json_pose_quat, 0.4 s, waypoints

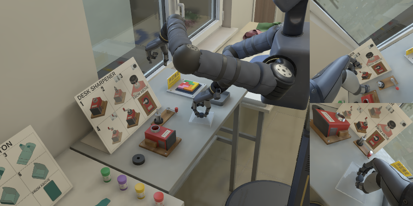R 398 41 887, 0 0 -100, 99 12 0, 18, tips 15 29 125, 24 61 126, 6 63 126, -10 40 66, -21 39 59. L 580 102 1174, 0 0 -100, -100 4 0, 39, tips 15 -10 125, 15 -83 126, 6 -44 74, -10 -40 66, -21 -40 59. Base. Camera -20 1270 1832, 40 -73 -55, -90 -43 -8
{"right": {"position": [0.398, 0.041, 0.887], "rotation": [0.001, 0.665, 0.747, 0.001], "gripper": 0.018, "thumb": [0.015, 0.029, 0.125], "index": [0.024, 0.061, 0.126], "middle": [0.006, 0.063, 0.126], "ring": [-0.010, 0.040, 0.066], "little": [-0.021, 0.039, 0.059]}, "left": {"position": [0.580, 0.102, 1.174], "rotation": [0.000, 0.692, -0.722, -0.001], "gripper": 0.039, "thumb": [0.015, -0.010, 0.125], "index": [0.015, -0.083, 0.126], "middle": [0.006, -0.044, 0.074], "ring": [-0.010, -0.040, 0.066], "little": [-0.021, -0.040, 0.059]}, "base": [0.000, 0.000, 0.000]}

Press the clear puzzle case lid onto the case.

{"right": {"position": [0.398, 0.040, 0.889], "rotation": [0.001, 0.664, 0.748, 0.000], "gripper": 0.001, "thumb": [0.017, 0.050, 0.118], "index": [0.022, 0.051, 0.123], "middle": [0.006, 0.055, 0.122], "ring": [-0.010, 0.040, 0.063], "little": [-0.021, 0.039, 0.057]}, "left": {"position": [0.580, 0.101, 1.174], "rotation": [0.000, 0.691, -0.723, -0.002], "gripper": 0.038, "index": [0.015, -0.082, 0.126], "ring": [-0.010, -0.041, 0.065]}}
